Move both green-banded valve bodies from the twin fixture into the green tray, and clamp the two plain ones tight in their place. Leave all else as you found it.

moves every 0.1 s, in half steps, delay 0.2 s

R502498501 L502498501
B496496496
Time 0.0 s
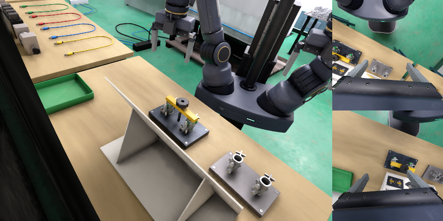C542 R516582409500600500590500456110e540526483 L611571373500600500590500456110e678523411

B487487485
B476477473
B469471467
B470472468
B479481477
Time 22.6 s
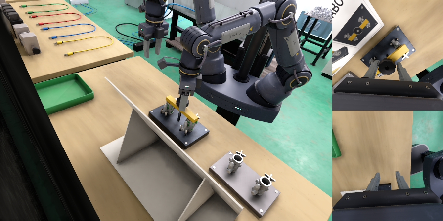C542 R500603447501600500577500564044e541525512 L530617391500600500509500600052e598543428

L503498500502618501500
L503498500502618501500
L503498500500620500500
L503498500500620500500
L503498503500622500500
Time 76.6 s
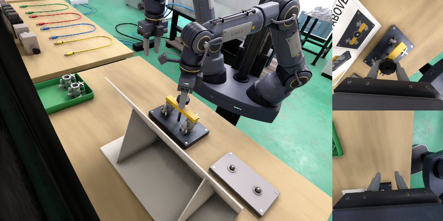C542 R499600446500600500576500565040e540526512 L531615390500600500521500598044e599543425

L504510501
L504506501
L504504501500498500500
hold
L503498500500500500500
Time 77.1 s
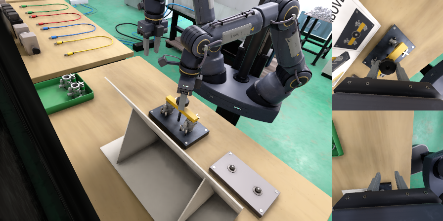C542 R499600446500600500576500565040e540526512 L530617390500600500521500598044e599543425

hold
L504498501
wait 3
L504498501500548500500
L504498501500596500500
L504498501500620500500
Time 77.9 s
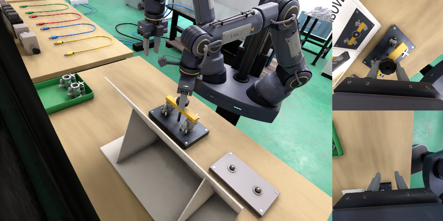C542 R499600446500600500576500565040e540526512 L530617390500600500524500597044e599543425

L504498501500624500500
L504498501500624500500
L504500501500624500500
L504500501500622500500
L504500501500622500500
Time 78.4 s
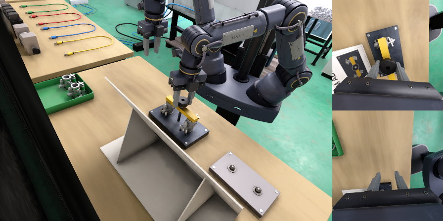C542 R499600446500600500576500565040e540526512 L530617390500600500596500526044e602542419

L504500501500622500500
L504500501500622500500
L504500501500624500500
L504500501500624500500
L506500499500622500500
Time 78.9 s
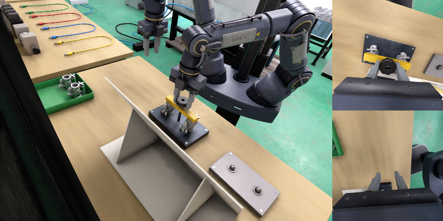C542 R499600446500600500576500565040e540526512 L530617390499600500568500427044e605543412

L506500499500622500500
L506500499500624500500
L506500499500624500500
L506500499500620500500
L506500499500622500500
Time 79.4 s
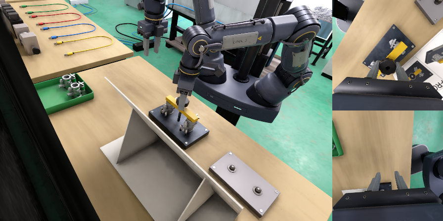C542 R499600446500600500576500565040e540526512 L530617390499600500466500406044e607546406

L506500499500624500500
L506500499500622500500
L506500499500620500500
L506500499500624500500
L506500499500622500500
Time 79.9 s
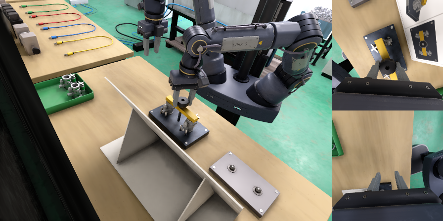C542 R499600446500600500576500565040e540526512 L530617390500600500401500487044e608549400

L506500499500614500515
L506500499500576500509
hold
hold
hold
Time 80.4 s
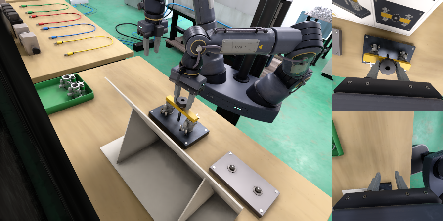C542 R499600446500600500576500565040e540526512 L530617390500600500426500567044e609552395

hold
hold
L502500501
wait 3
L503498500500452500500
L503498500500404500500
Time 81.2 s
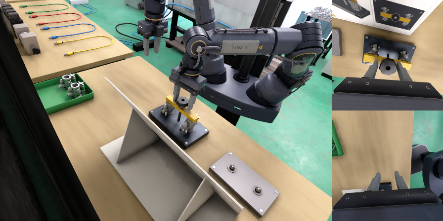C542 R499600446500600500576500565040e540526511 L531617390500600500426500567053e609552395

L502496501500380500500
L502498501500380500500
L502498501500380500500
L502498501500378500500
L503498503498380499500
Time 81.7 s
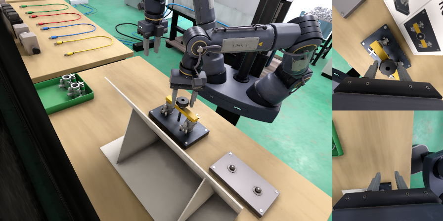C542 R499600446500600500576500565040e540526512 L530617390500600500401500486053e608549399

L503498500498378499500
L503498500500380500500
L503498500500382500500
L504498501500378500500
L503498503500376500500
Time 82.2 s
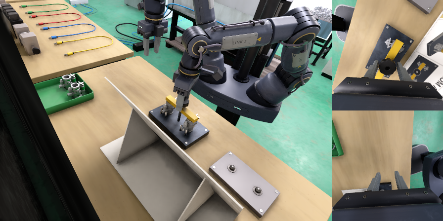C542 R499600446500600500576500565040e540526511 L530617390500600500466500406053e606546405

L502498501500376500500
L502500501500380500500e492496516
L502500501500378500500
L503500500500378500500
L503498500500380500500
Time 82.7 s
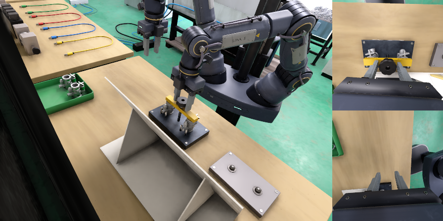C542 R499600446500600500576500565040e540526511 L530617390500600500568500427053e605544411

L503498500500380500500
L502498501498378499500
L502498501498378499500
L503498503500378500500
L504498501499378502500
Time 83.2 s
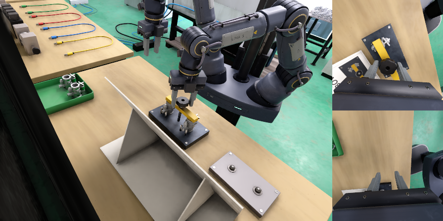C542 R499600446500600500576500565040e540526511 L530617390500600500596500527053e602543418

L503498500499378502500
L503498500500388500460
L502498501500428500460
L502498501500472500460
L503500500500496500460
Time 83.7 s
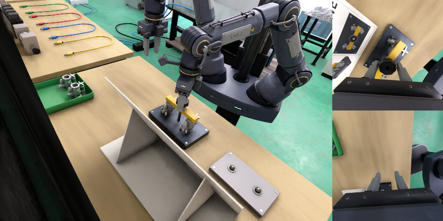C542 R499600446500600500576500565040e540526511 L530617390500600500525500597053e599543425

L504500501500500500490
L504500501500500500490
L504500501500500500490
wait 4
L503500500500548500500
L503500500500598500500
L503500500500622500500
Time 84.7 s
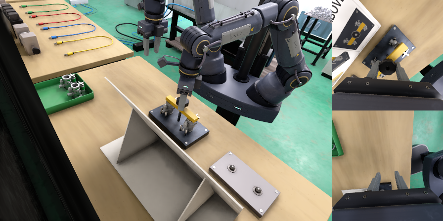C542 R499600446500600500576500565040e540526512 L530617390500600500521500598044e599543425

L503500500500622500500
L503500500500620500500
L503500500500622500500
L503500500502622501500
L503500500500620500500
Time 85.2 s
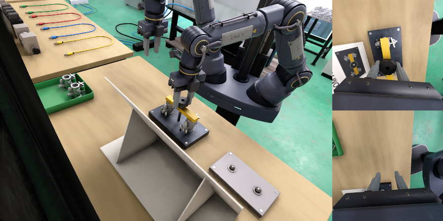C542 R500600446500600500576500565040e540526511 L530617390500600500593500537044e601543419

L503500500500624500500
L503500500502620501500
L503500500500620500500
L501500498500620500500
L500500500500620500500
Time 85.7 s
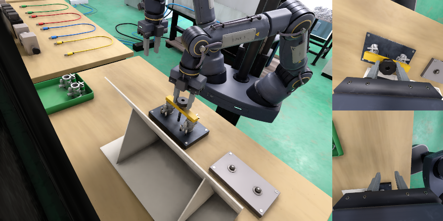C542 R499600446500600500576500565040e540526511 L530617390500600500575500434044e604543412

L500500500500622500500
L502500501500622500500
L502500501500622500500
L502500501500622500500
L502500501500624500500
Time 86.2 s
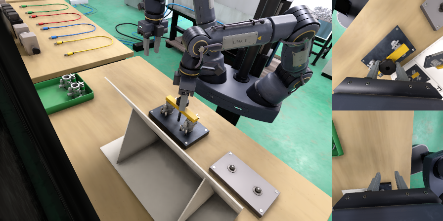C542 R500600446500600500576500565040e540526511 L530617390500600500477500403044e606546406

L502500501500622500500
L502500501500622500500
L502500501500620500500
L502500501500622500500
L502500501500620500500
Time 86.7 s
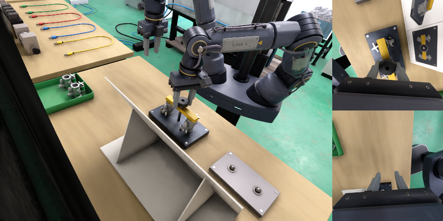C542 R499600446500600500576500565040e540526511 L530617390499600500403499476044e608549400

L503500503500612500514
L503500503500574500509
hold
L503500503500506500500
L503498500
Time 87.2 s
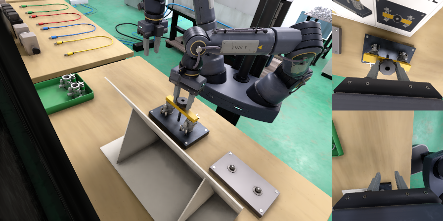C542 R499600446500600500576500565040e540525511 L530618390500600500425500566044e609552395

hold
hold
hold
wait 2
L503498500500452500500
L503498500500402500500
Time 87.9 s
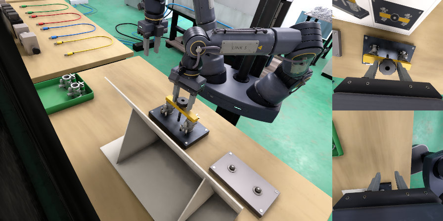C542 R499600446500600500576500565040e540525512 L530618390500600500426500568053e609552395

L502498501500378500500
L503498503500378500500
L502498501500380500500
L503498500500378500500
L503498500500376500500
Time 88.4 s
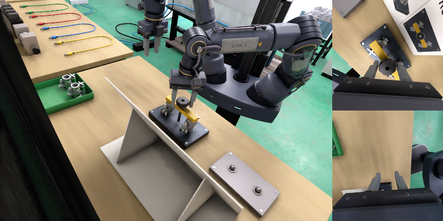C542 R499600446500600500576500565040e540526511 L530618390500600500401500487053e608550399

L504498501500378500500e494492516
L503498503500380500500
L503498500500378500500
L502498501500378500500
L502498501500378500500
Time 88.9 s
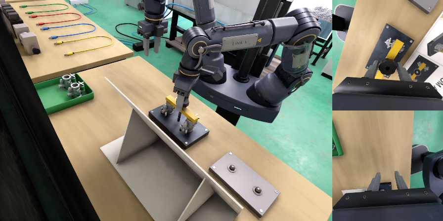C542 R499600446500600500576500565040e540526511 L530618390500600500466500406053e607547404

L503498503500378500500
L503498500500380500500
L503500500500378500500
L503500500500380500500
L503498503500382500500
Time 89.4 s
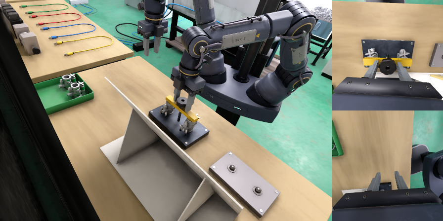C542 R499600446500600500576500565040e540526511 L530618390500600500569500427053e605544411

L504498501500378500500
L503498500500378500500
L503498500500380500500
L502498501500380500500
L503500503500380500500
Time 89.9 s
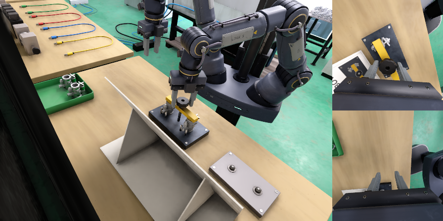C542 R499600446500600500576500565040e540526511 L530618390500600500596500527053e602543418

L503500500500378500500
L503498500500386500460
L502498501499428502460
L503498503497472500460
L504498501500496500500
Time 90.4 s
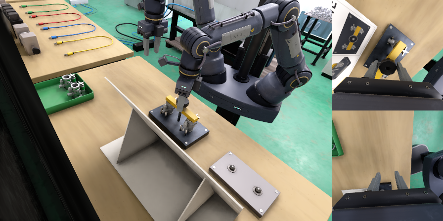C542 R499600446500600500576500565040e540526512 L530618390500600501526499597053e599543424

L503498500500500500460
L503498500500500500490
L503498500500500500490
L503498500500500500490
hold
hold
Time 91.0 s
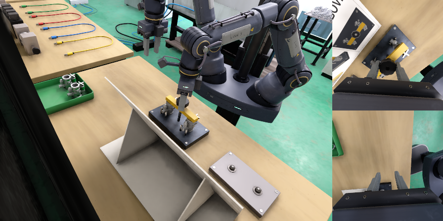C542 R499600446500600500576500565040e540526511 L530618390500600500520500598044e599543426

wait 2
L503498500500550500500
L503498500500598500500
L503498500500618500500
L503498500500618500500
L503498500500620500500
L503498500500620500500
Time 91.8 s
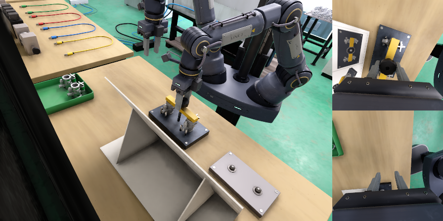C542 R499600446500600500576500565040e540526511 L530618390500600500569500572044e600543422

L503498500500624500500
L503498500500622500500
L503498500500620500500
L503498500500622500500
L503498500500620500500
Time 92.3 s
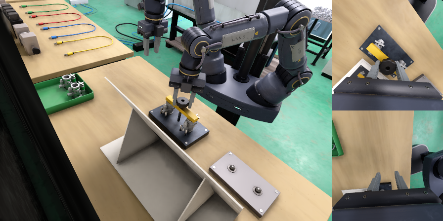C542 R499600446500600500576500565040e540526511 L530618390500600500596500472044e603543415

L503498500500620500500
L502498501500622500500
L502498501500622500500
L502498501500620500500
L502498501500622500500
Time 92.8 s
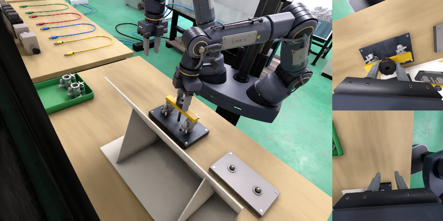C542 R499600446500600500576500565040e540526512 L530618390500600500519500402044e606545408

L502498501500622500500
L502498501500620500500
L502498501500624500500
L502498501500622500500
L502498501500622500500
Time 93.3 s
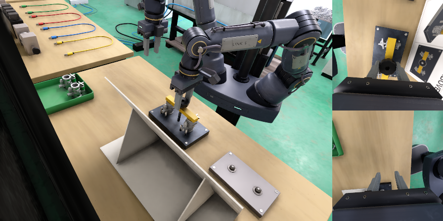C542 R499600446500600500576500565040e540526511 L530618390500600500422500437044e607548402

L502498501500622500500
L502498501500622500500
L502498501500612500514
L502498501500574500509
L503498500500530500500
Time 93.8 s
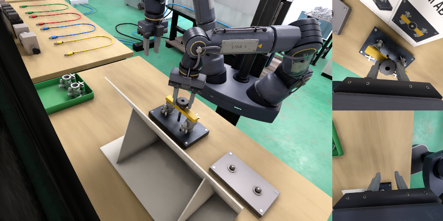C542 R499600446500600500576500565040e540526512 L530618390500600500408500540044e608551397

hold
hold
L503500503
hold
hold
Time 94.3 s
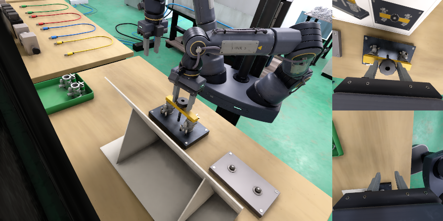C542 R499600446500600500576500565040e540526512 L530618390500600500427500568053e608552395

hold
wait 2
L503498500500452500500
L503498500500402500500
L502498501500380500500
L503498503500380500500e497490513
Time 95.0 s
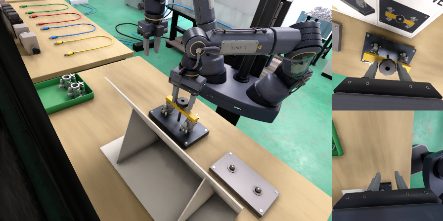C542 R499600446500600500576500565040e540526512 L530618390500600500413500549053e608552396

L503498500500380500500
L503498500500380500500
L503498500500378500500
L503498503500380500500
L504498501500378500500
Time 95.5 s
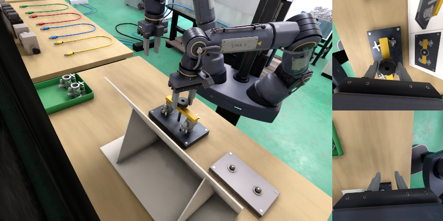C542 R499600446500600500576500565040e540525512 L530618390500600500416500446053e607549400

L502498501500380500500
L503498500500378500500
L503498500500378500500
L503498500500380500500
L502498501498378499500
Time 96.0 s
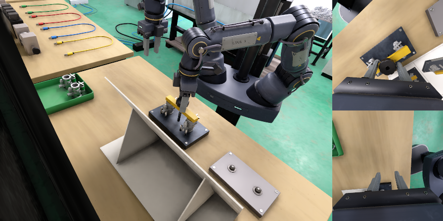C542 R499600446500600500576500565040e540525511 L530618390500600500509500400053e606545407

L503498503500380500500
L503498503500380500500
L503498500500382500500
L503498500500380500500
L503498500500380500500
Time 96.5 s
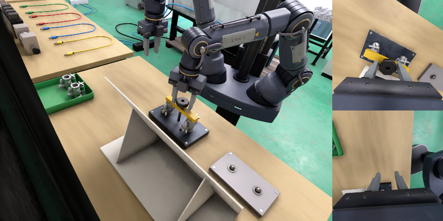C542 R499600446500600500576500565040e540525511 L530618390500600500593500463053e604543413

L503498500500378500500
L502500501500378500500
L503500503499380502500
L504500501498380499500
L503498500500386500460
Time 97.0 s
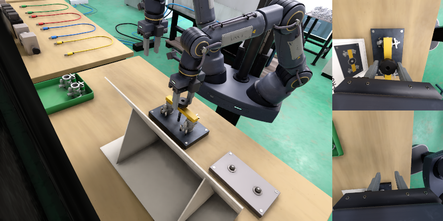C542 R499600446500600500576500565040e540525511 L530618390500600500576500565053e601543420

L502498501500428500460
L503498500500472500460
hold
hold
L503498500499502502460
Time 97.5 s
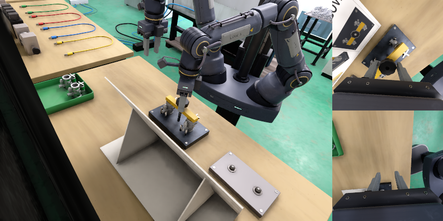C542 R499600446500600500576500565040e540525511 L530618390500600500520500598049e598543425

L503498500499502502490
L503498500500500500490
L503498500500500500490
hold
hold
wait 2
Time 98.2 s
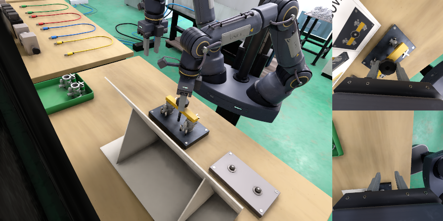C542 R499600446500600500576500565040e540525511 L530618390500600500521500598044e598543425

L503498500499548502500
L503498500499598502500
L503500500500618500500
L503500500500618500500
L503500500500624500500
L503500500502622501500
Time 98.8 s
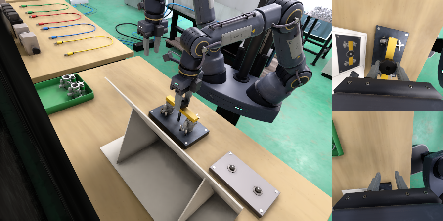C542 R499600446500600500576500565040e540525511 L530618390500600500576500565044e600543422

L503500500502624501500
L503498500502618501500
L503498500502622501500
L502498501502622501500
L502498501502620501500
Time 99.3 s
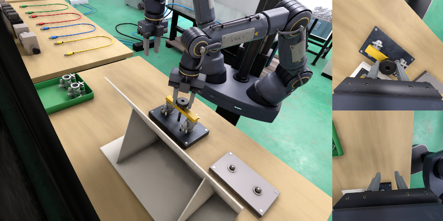C542 R499600446500600500576500565040e540525511 L530618390500600500592500462044e603543415

L502498501502620501500
L502498501502622501500
L502498501502620501500
L502498501502620501500
L502498501501622498500
